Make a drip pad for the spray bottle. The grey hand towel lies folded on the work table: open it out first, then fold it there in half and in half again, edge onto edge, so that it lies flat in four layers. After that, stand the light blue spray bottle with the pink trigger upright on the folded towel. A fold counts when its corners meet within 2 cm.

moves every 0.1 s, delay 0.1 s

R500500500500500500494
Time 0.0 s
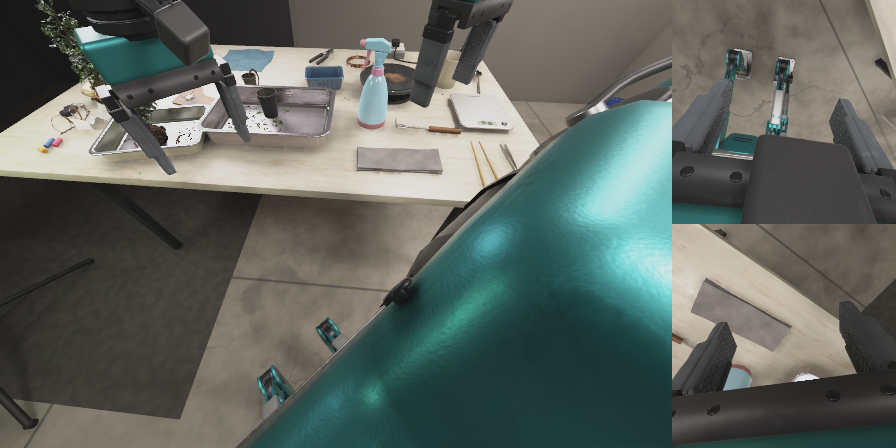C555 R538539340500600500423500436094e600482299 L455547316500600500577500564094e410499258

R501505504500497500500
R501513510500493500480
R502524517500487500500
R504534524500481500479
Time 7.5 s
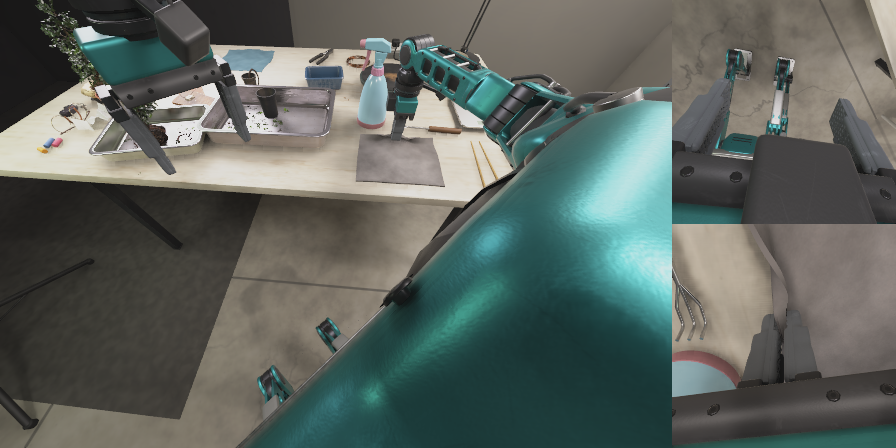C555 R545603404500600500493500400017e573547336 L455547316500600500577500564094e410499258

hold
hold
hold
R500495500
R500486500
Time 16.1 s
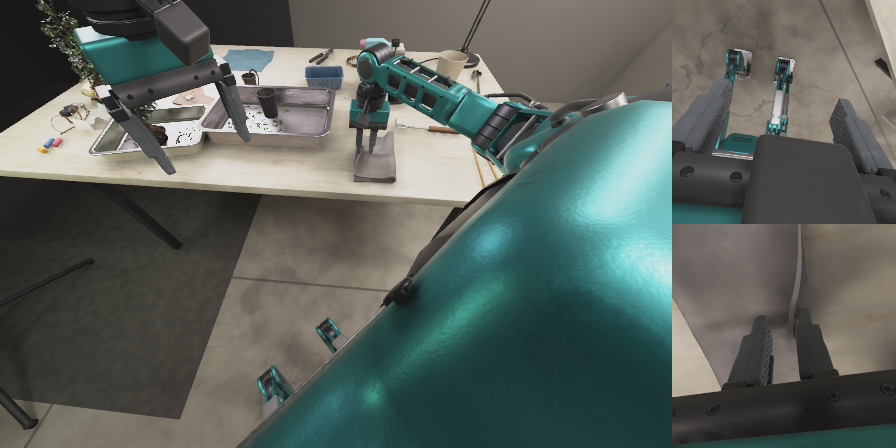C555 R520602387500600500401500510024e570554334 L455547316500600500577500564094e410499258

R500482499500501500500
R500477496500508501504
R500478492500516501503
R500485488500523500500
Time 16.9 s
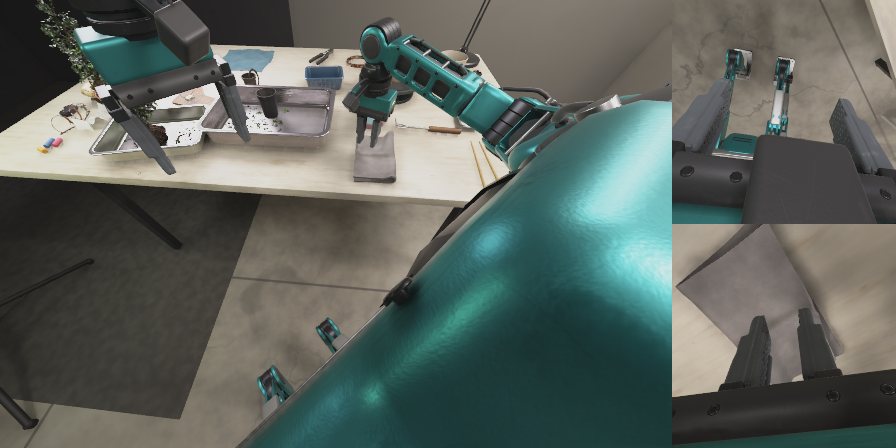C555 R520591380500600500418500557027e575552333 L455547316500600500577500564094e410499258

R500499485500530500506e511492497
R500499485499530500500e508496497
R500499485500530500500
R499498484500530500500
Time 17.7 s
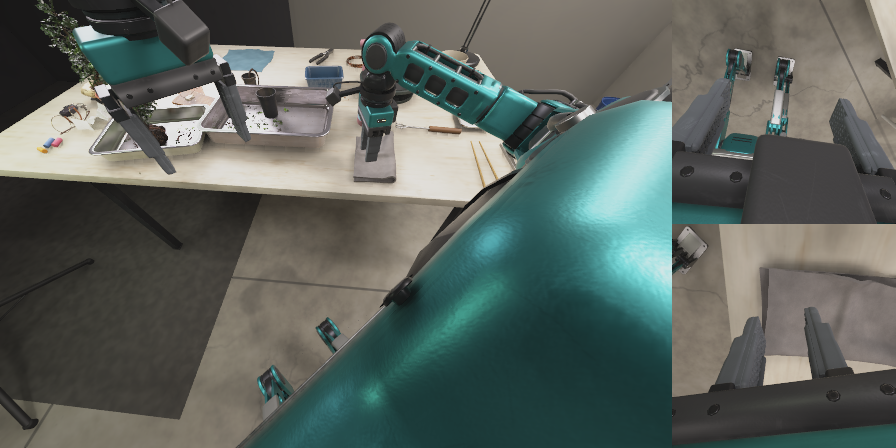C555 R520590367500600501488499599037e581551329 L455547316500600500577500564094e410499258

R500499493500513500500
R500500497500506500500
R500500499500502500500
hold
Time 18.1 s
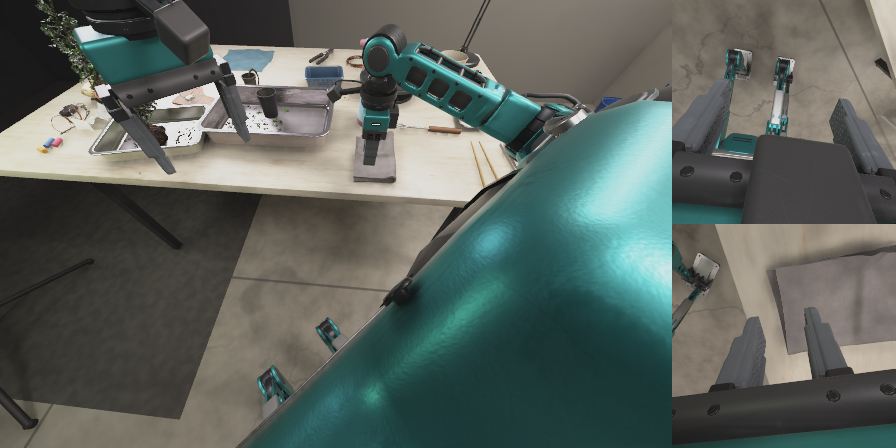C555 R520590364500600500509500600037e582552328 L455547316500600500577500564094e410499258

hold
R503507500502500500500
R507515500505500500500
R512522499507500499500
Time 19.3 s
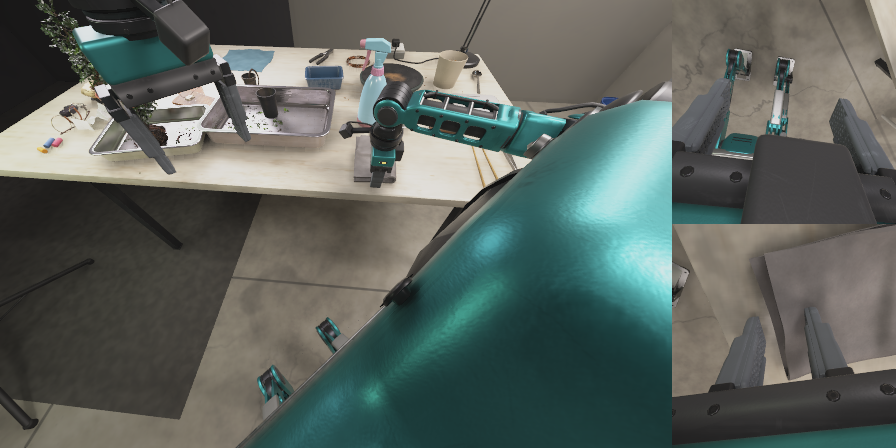C555 R526607363501599514510486599037e590550321 L455547316500600500577500564094e410499258

R500503502500500500490
R501503502500500500490
R501503501499500500493
R500503501
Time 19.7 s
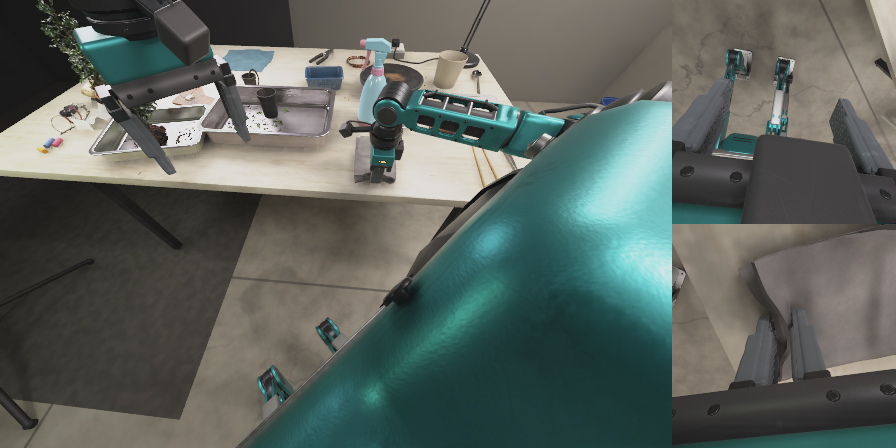C555 R526607365501599515510485598013e590550322 L455547316500600500577500564094e410499258

R500504501499500499496
R501504502
R501504501499500500495
R501504502499500500495
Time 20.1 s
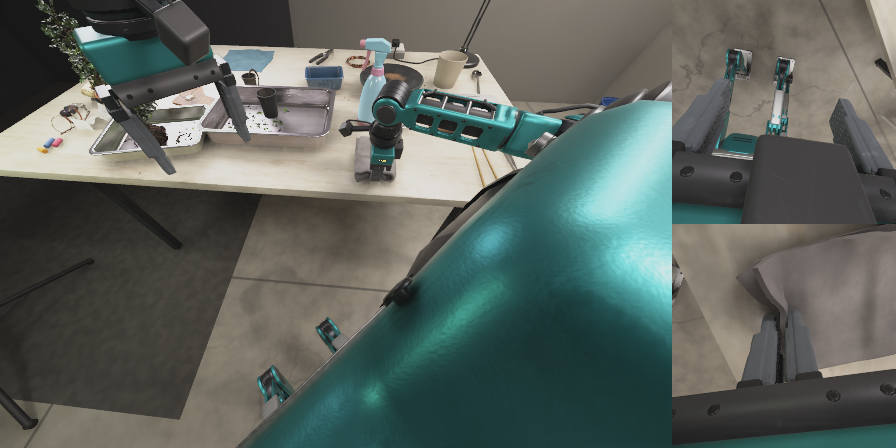C555 R526607366501599515510485598009e590551322 L455547316500600500577500564094e410499258

R501504502
R501504502
R501504502
hold
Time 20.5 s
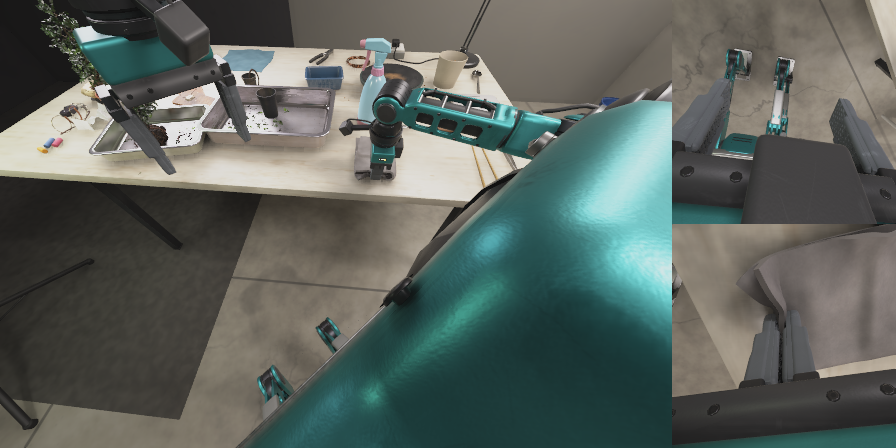C555 R526607367501599515510485598006e590551322 L455547316500600500577500564094e410499258

hold
hold
R500501501497500500500
R500497501494500500500
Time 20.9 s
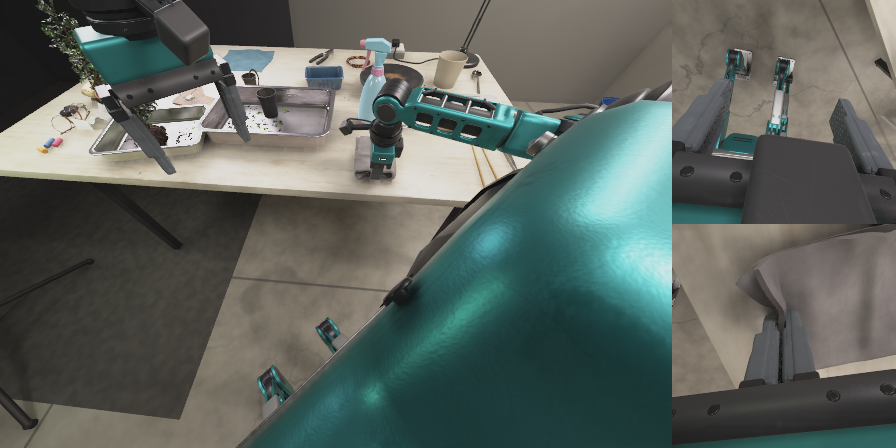C555 R526607367501599513510487599006e589551322 L455547316500600500577500564094e410499258

R501495501493500500500
R501492501494500501500
R500489504494500501500
R501486509494500501500
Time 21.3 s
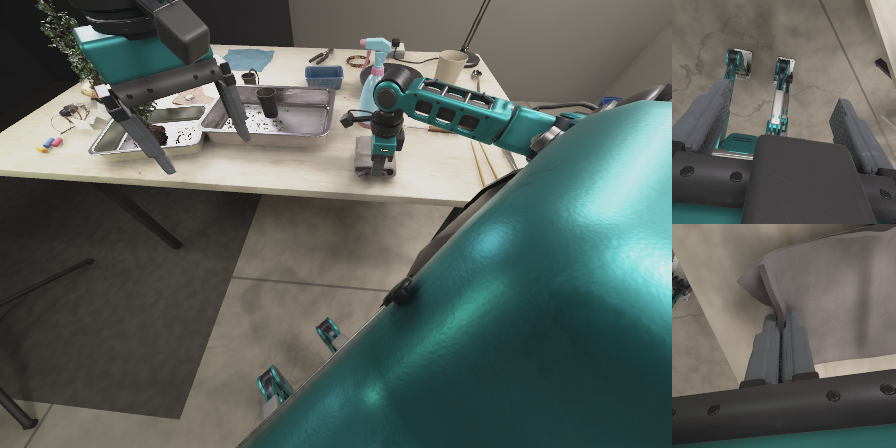C555 R527603368500600504510496599006e587551324 L455547316500600500577500564094e410499258

R502486516496500500500
R503485523
R503486527
R503488528
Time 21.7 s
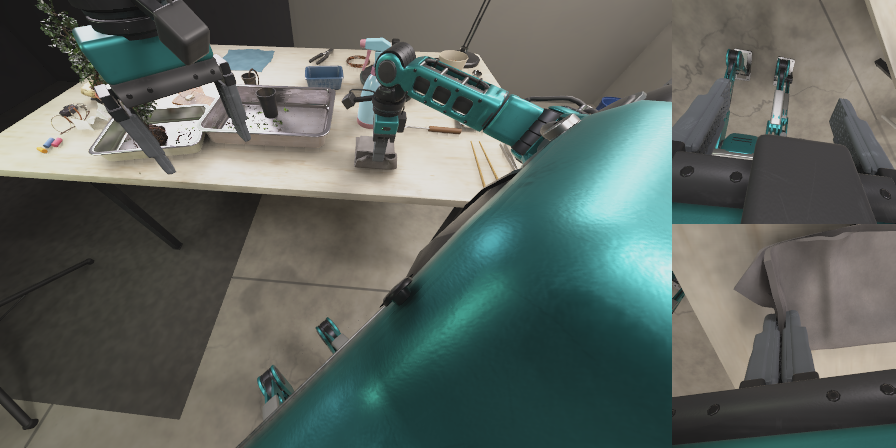C555 R528597377500600500510500599006e582552328 L455547316500600500577500564094e410499258

R504491529
R505493529500500500500
R504496528
R503499527
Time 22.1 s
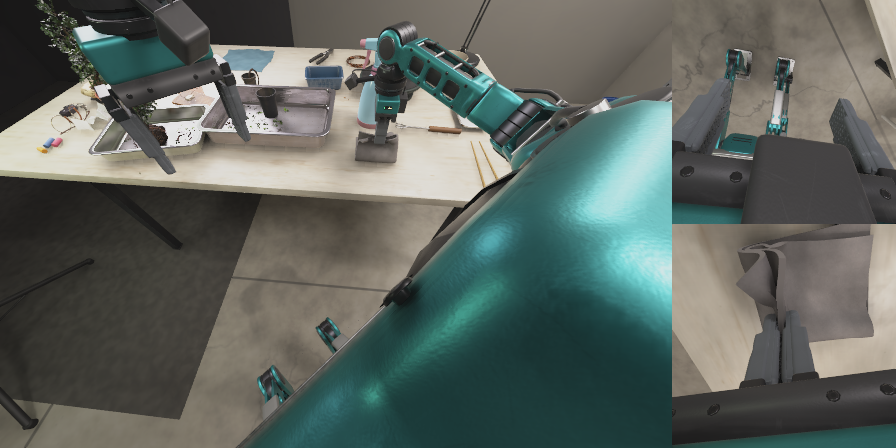C555 R530594390500600500510500599006e575551333 L455547316500600500577500564094e410499258

R503501524
R502502518
R502501510
R500501503
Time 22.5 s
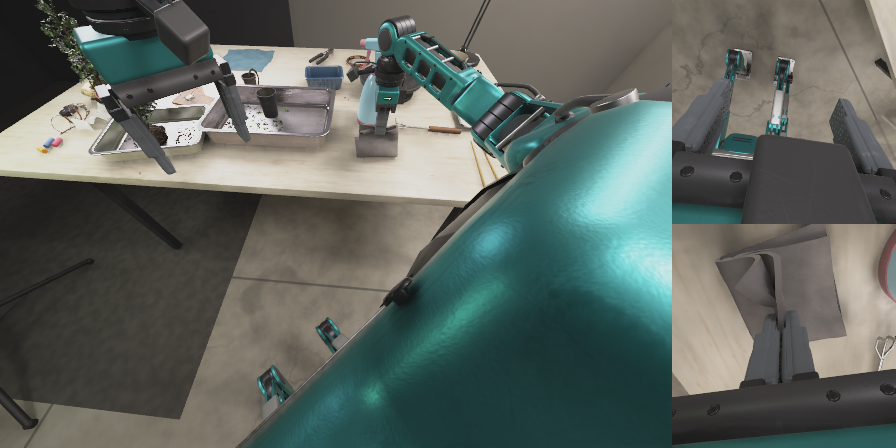C555 R531594398500600500510500599006e569551336 L455547316500600500577500564094e410499258

hold
R500500500
R500500501
R501501504500497500500
R501503507500494500500
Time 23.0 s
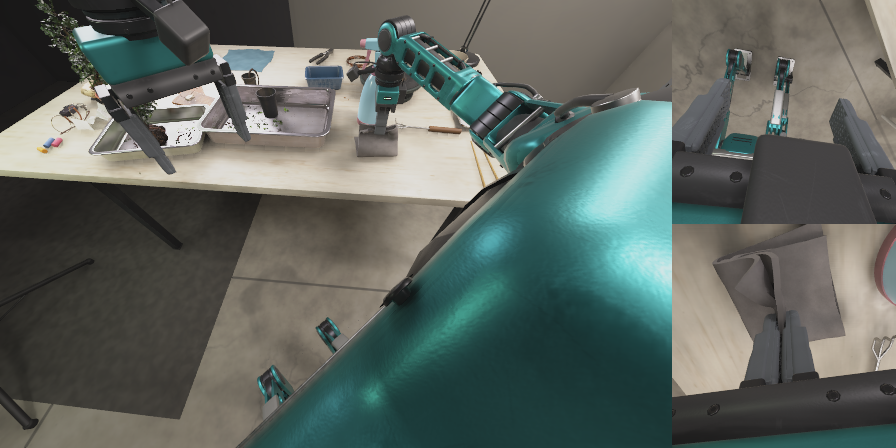C555 R531595399500600500508500600006e568551336 L455547316500600500577500564094e410499258

R501505510500492500500
R501508511500492500500
R500512510500494500500
R501514509500495500500
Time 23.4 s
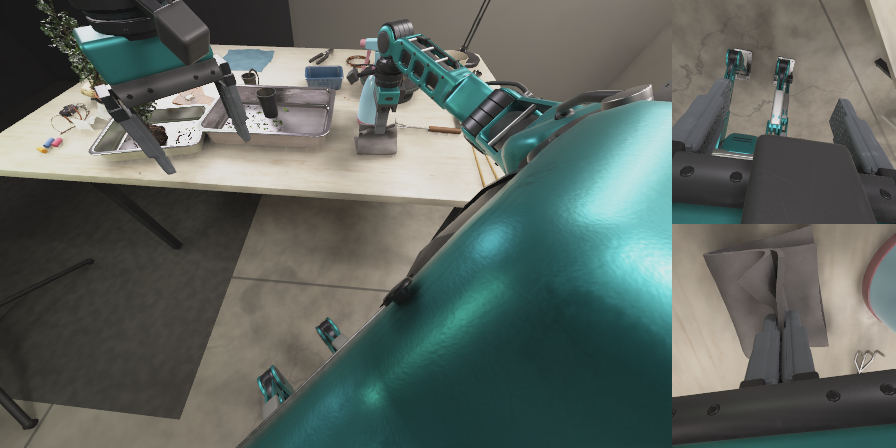C555 R531597403500600500499500600006e566551337 L455547316500600500577500564094e410499258

R501509506
R500503502500499500524
hold
hold
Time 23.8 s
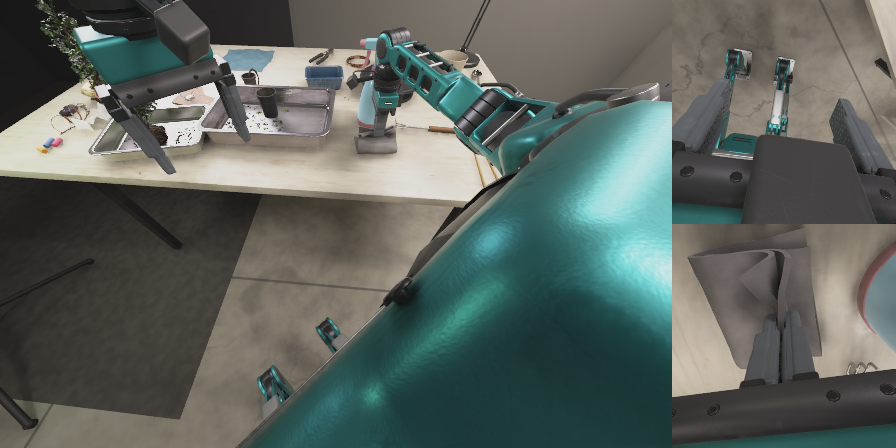C555 R531600405500600500495500600010e563551338 L455547316500600500577500564094e410499258

R500500500
hold
hold
R500499500
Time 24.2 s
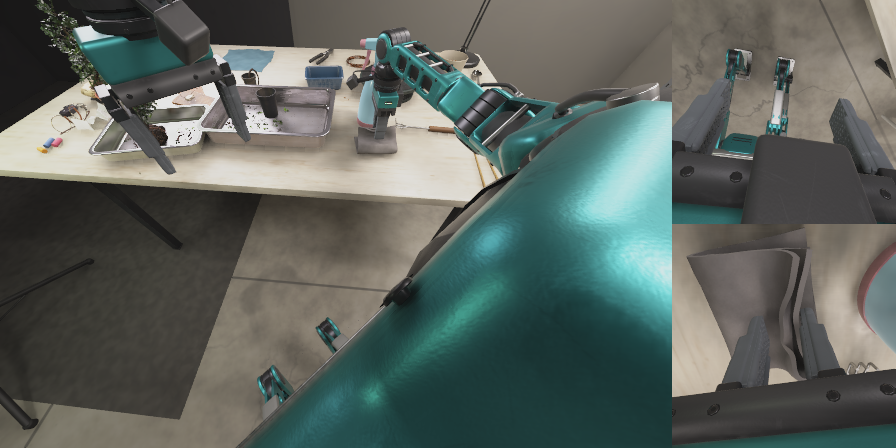C555 R531600405500600500495500600030e563551338 L455547316500600500577500564094e410499258

R500492500
R499483500500501500506
R495475498500502500500
R490471495500503500523
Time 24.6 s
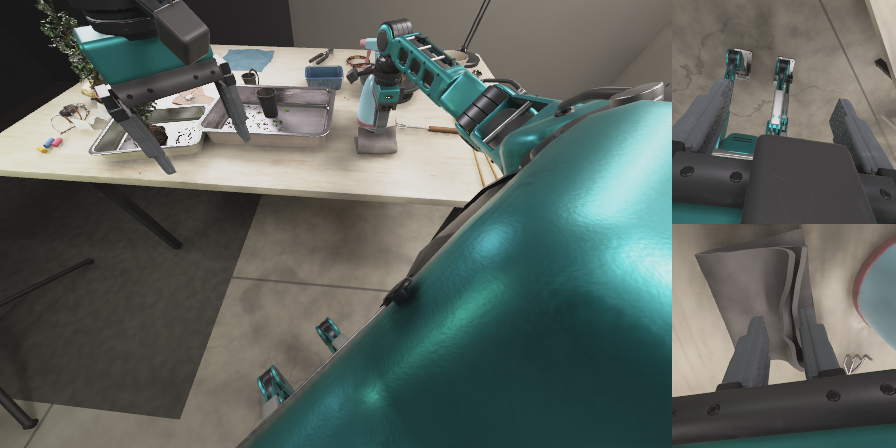C555 R530594404500600500497500600035e563549339 L455547316500600500577500564094e410499258

R481474492500506500500
R474480489500509500516e492497504
R477487490500508500500
R485492493500506500500
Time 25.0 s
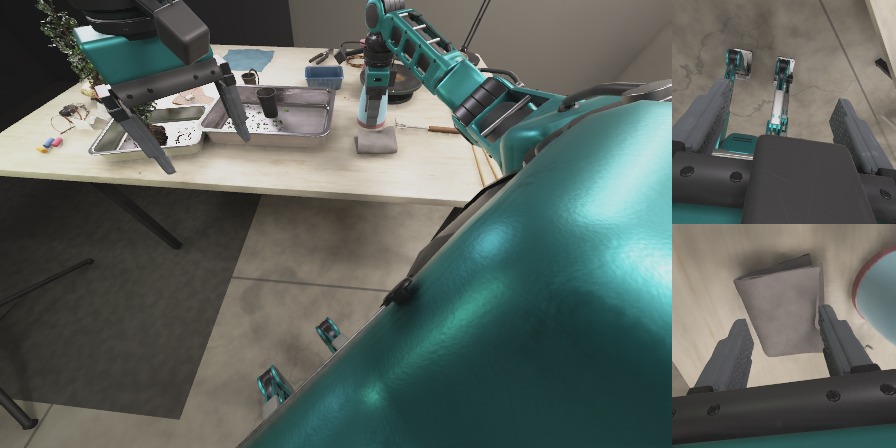C555 R521584400500600500507500600060e560548340 L455547316500600500577500564094e410499258

R492496497
R497499499
hold
hold
R501499503502504503503
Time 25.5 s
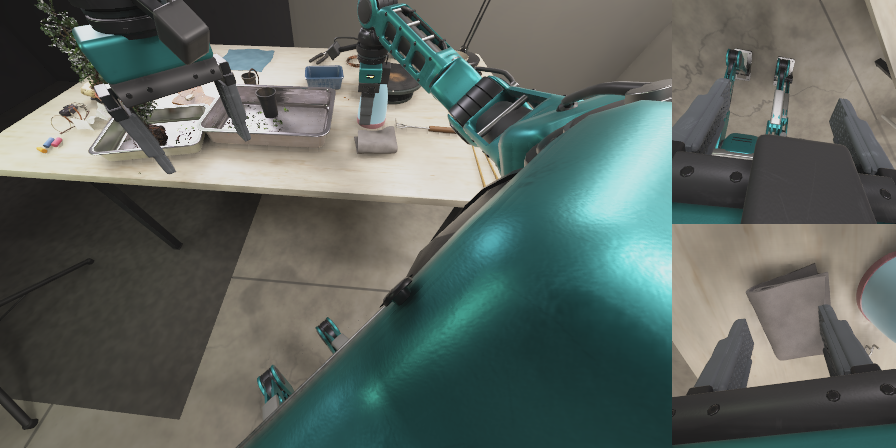C555 R519583399500600500510500600060e559548341 L455547316500600500577500564094e410499258

R503498506505508507511
R506496509508513511500
R507495512511517513511
R507493514512519515500
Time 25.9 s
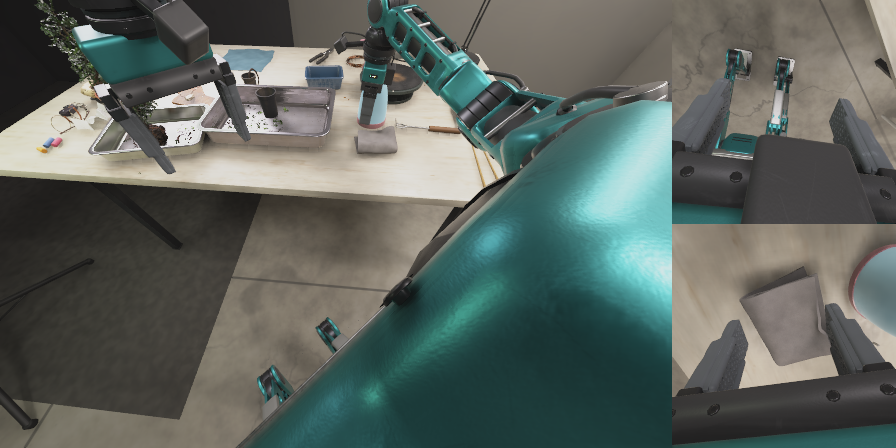C555 R520582402491599508522494597071e564549338 L455547316500600500577500564094e410499258

R508492515513520517508
R509492516513521517500
R510492516513520516505
R510492516513520516500
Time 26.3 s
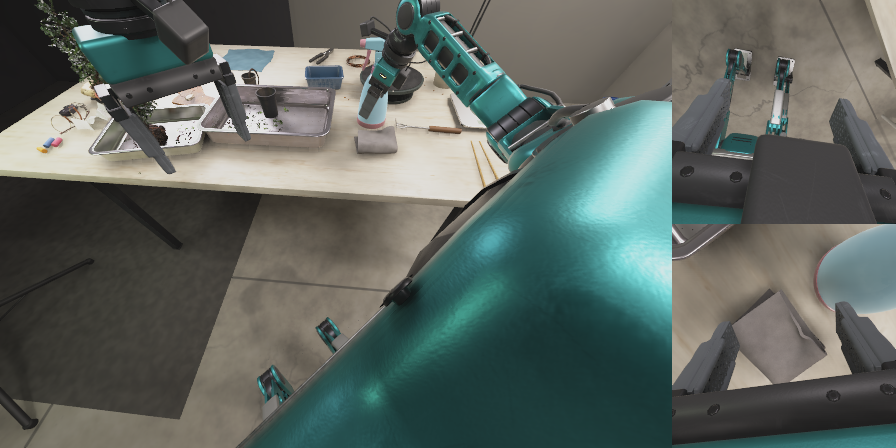C555 R524579408474591532553486584088e576552332 L455547316500600500577500564094e410499258

R510491515513520517500e506524480
R510491515513520517500e490539479
R511492516513520516500e472548479
R512492515513520515500e459548481
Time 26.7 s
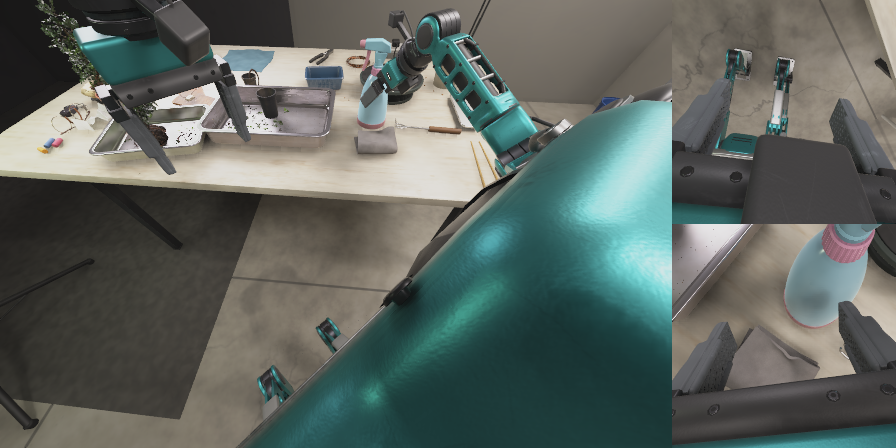C555 R529575416466571562581489557093e575568321 L455547316500600500577500564094e410499258

R511493513511518514500e455539484
R508495509508514510500e463526489
R505497506505509506500e474515494
R502498503503505503500
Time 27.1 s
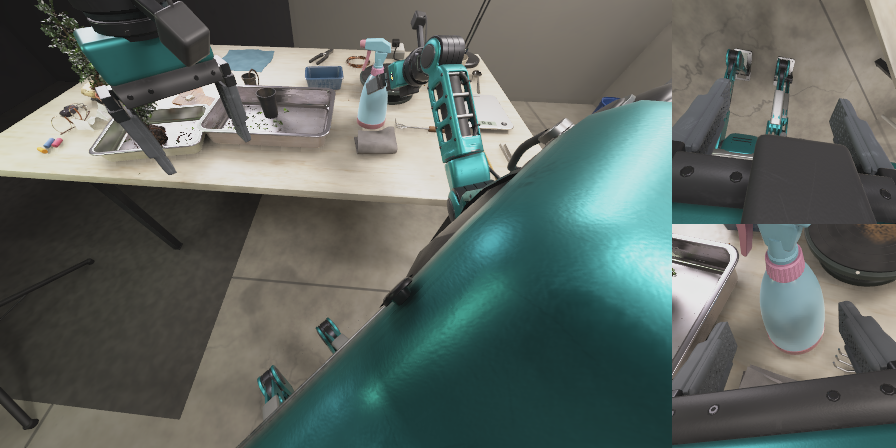C555 R534572421472555579594499535093e560581316 L455548316500600500577500564094e410499258

hold
R499500500
hold
hold
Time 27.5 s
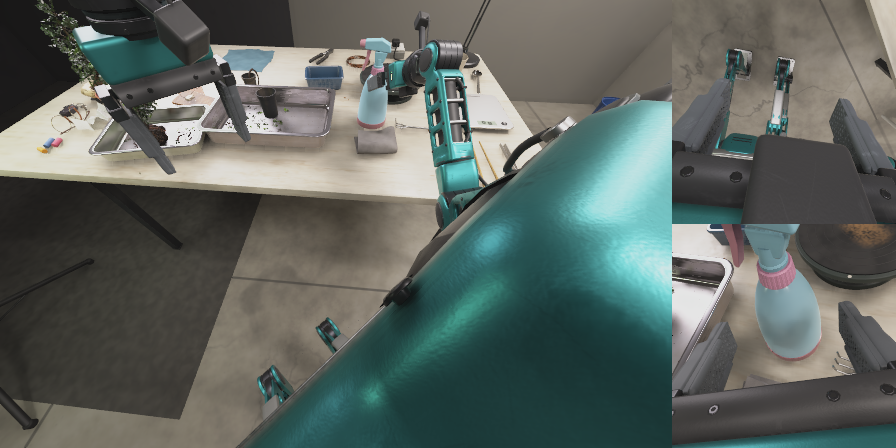C555 R534572421473553580595500532093e559581315 L455547316500600500577500564094e410499258

hold
R497505508e490500504
R495510517e479499508
R493514522e471498510
R493515523e469496511
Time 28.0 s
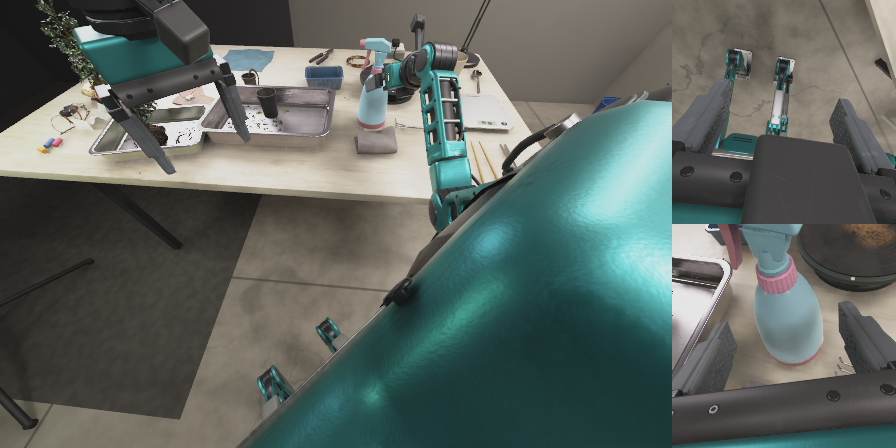C555 R533574426473553580595500532093e551581318 L455547316500600500577500564094e410499258

R493515522e472494511
R493514520e476492511
R494511517e481492509
R495509514e488493508
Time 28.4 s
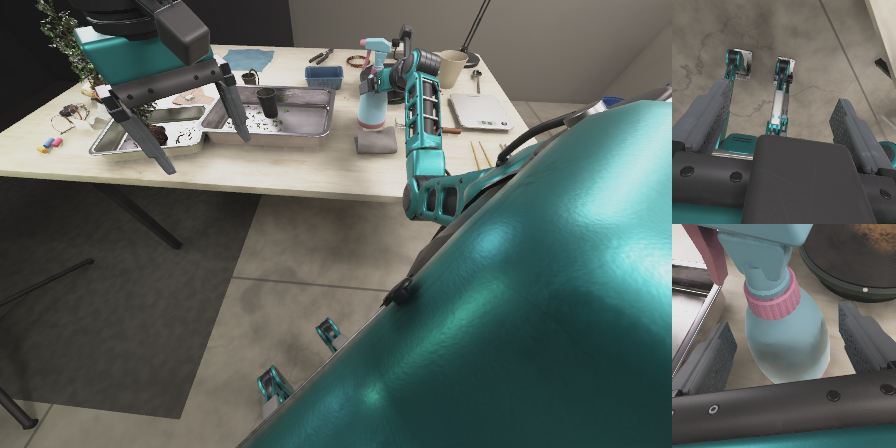C555 R530580435473553580595500532093e542578322 L455547316500600500577500564094e410499258

R497505507500500500500
R499502502
hold
R501500500500500500460
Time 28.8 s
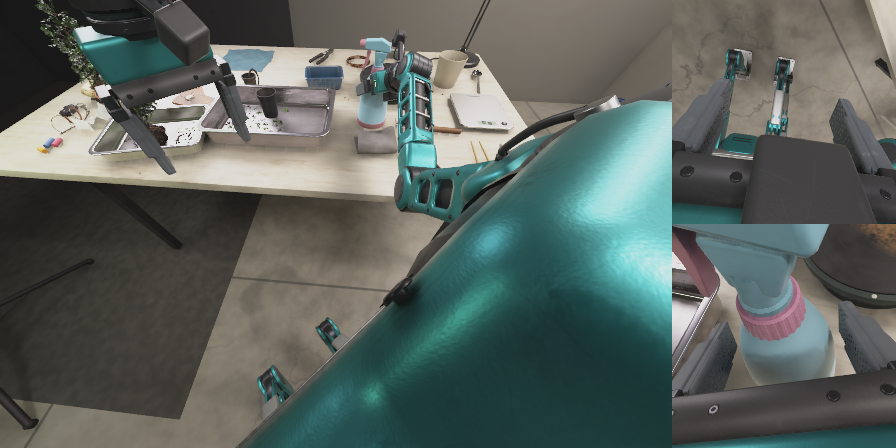C555 R528583438473553580595500532093e539576324 L455547316500600500577500564094e410499258

R501500500500500500460
R500500500500500500460
R500500500500500500460
R500500500500500500460
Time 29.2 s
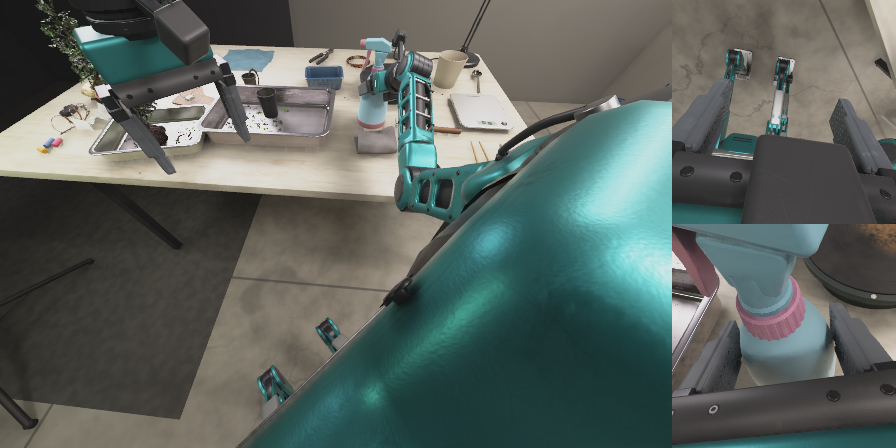C555 R529583439473553580595500532078e539576324 L455547316500600500577500564094e410499258

R500500500500500500490
R500500500500500500490
R500500500500500500490
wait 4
R500491500
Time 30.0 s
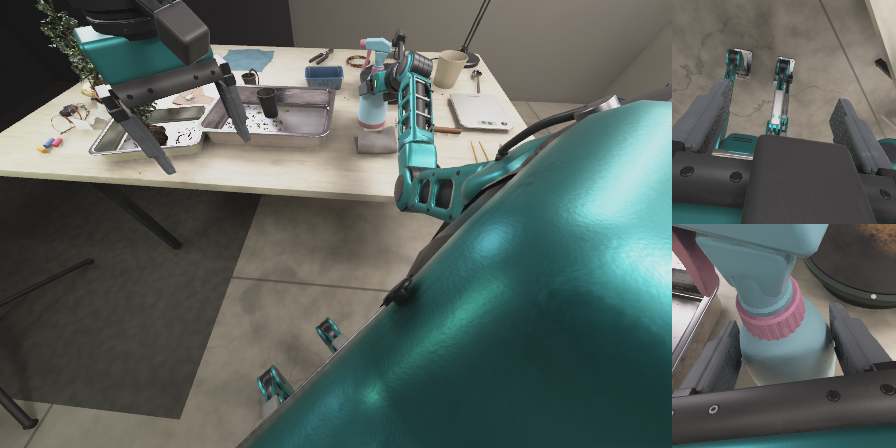C555 R529583439473553580595500532078e539576324 L455547316500600500577500564094e410499258

R500482500
R500472500e490492507
R500469496e486492506
R500471487e487499500
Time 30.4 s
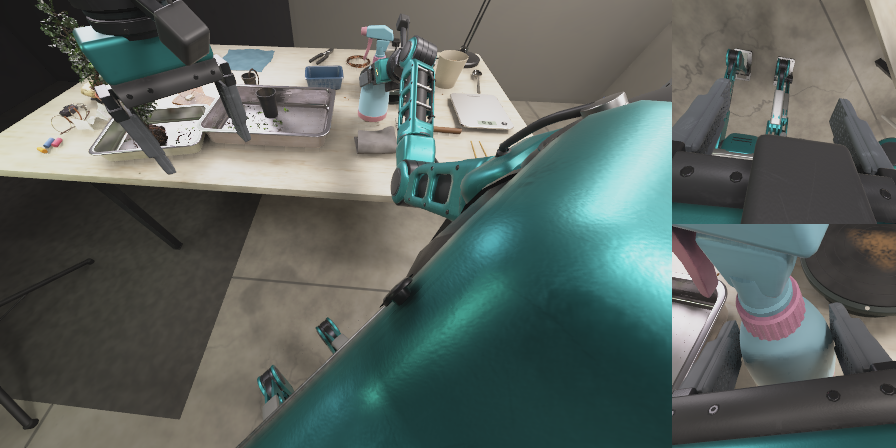C555 R528575438472553580595500532078e537574326 L455547316500600500577500564094e410499258

R501478477e485506492
R500488468e486513484
R500496463
R501500461
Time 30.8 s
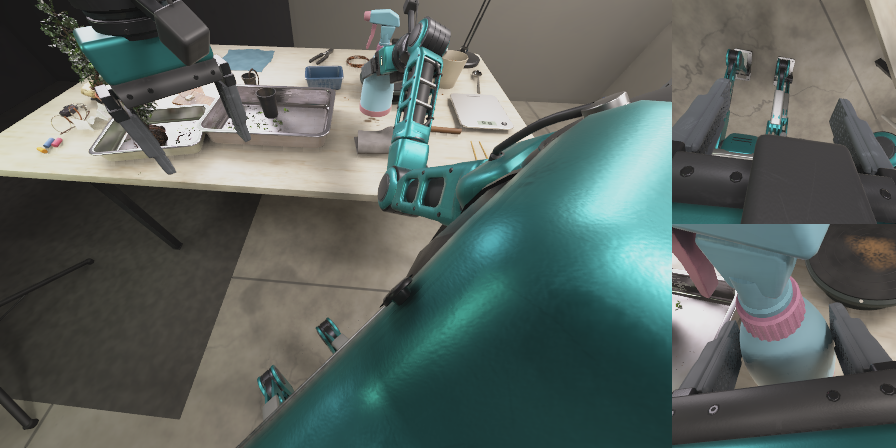C555 R529567425473553580595500532078e530579321 L455547316500600500577500564094e410499258

R501499461e484515477
R500499462e482513477
R499500465
R500506477
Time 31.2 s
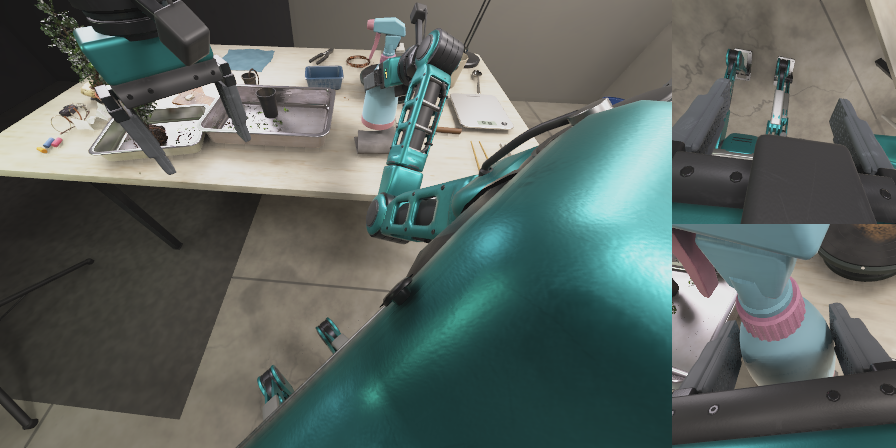C555 R529567408473553580595500532078e525585311 L456547316500600500577500564094e410499258

R500510489
R500508496
hold
hold
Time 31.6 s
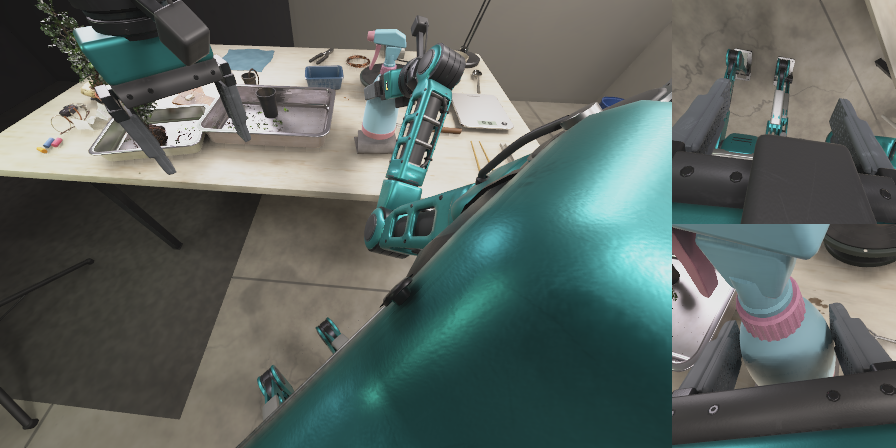C555 R529570405473553580595500532078e525587307 L455547316500600500577500564094e410499258

hold
R500507500
R500514500
R500515499
